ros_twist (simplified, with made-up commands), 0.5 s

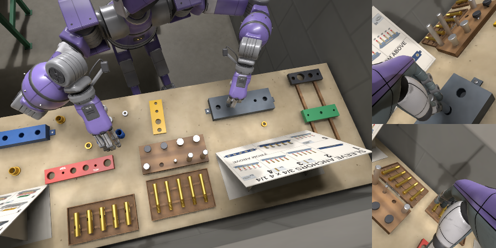R 480 -227 249, 0 0 -100, 100 0 0, 96, tips 15 -12 123, 21 106 124, 4 106 125, -13 107 122. L 492 236 84, 7 -1 -100, -82 57 -6, 3, tips 15 -37 123, 23 -52 124, 6 -59 126, -10 -43 56. Base. Camera 748 -120 920, -27 16 -95, 41 91 4

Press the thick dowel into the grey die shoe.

right_twist: {linear: {x: 0.000, y: 0.000, z: 0.000}, angular: {x: 0.00, y: 0.00, z: 0.00}}
right_gripper: {position: 0.096}
right_thumb: {thumb_x: 0.000, thumb_y: 0.000, thumb_z: 0.000}
right_index: {index_x: 0.000, index_y: 0.000, index_z: 0.000}
right_middle: {middle_x: 0.000, middle_y: 0.000, middle_z: 0.000}
right_ring: {ring_x: 0.000, ring_y: 0.000, ring_z: 0.000}
left_twist: {linear: {x: -0.002, y: 0.001, z: -0.017}, angular: {x: 0.00, y: 0.00, z: 0.00}}
left_gripper: {position: 0.000}
left_thumb: {thumb_x: 0.000, thumb_y: 0.000, thumb_z: 0.000}
left_index: {index_x: 0.000, index_y: 0.000, index_z: 0.000}
left_middle: {middle_x: 0.000, middle_y: 0.000, middle_z: 0.000}
left_ring: {ring_x: 0.000, ring_y: 0.000, ring_z: 0.000}
cmd_vel: {linear: {x: 0.000, y: 0.000}, angular: {z: 0.000}}
